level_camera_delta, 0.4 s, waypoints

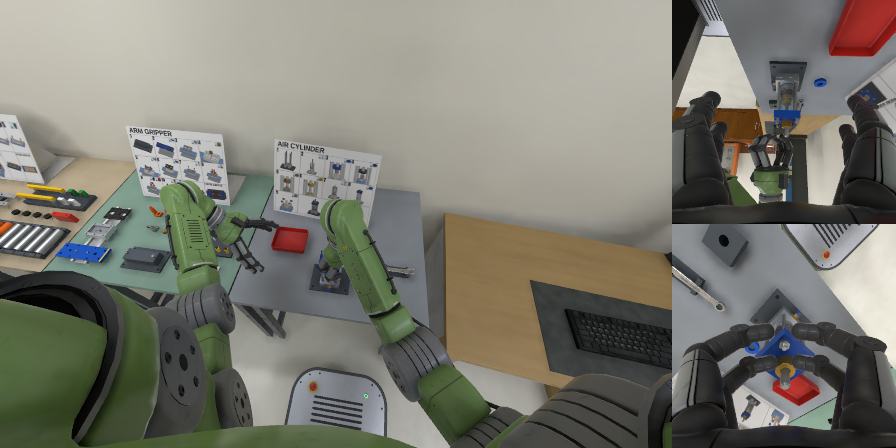R 13 670 318, 0 100 0, -80 0 -60, 15, tips 18 -16 131, 18 15 130, -18 15 131, -18 -15 130. L -216 643 379, 64 76 -10, 15 0 99, 126, tips 18 74 147, 18 -74 147, -18 -74 147, -18 74 147. Base. Camera 844, 0 81 59, 100 0 0

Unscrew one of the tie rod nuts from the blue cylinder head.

R500504500500500500501i500501500m500500500r500500500 L500500500500500500500
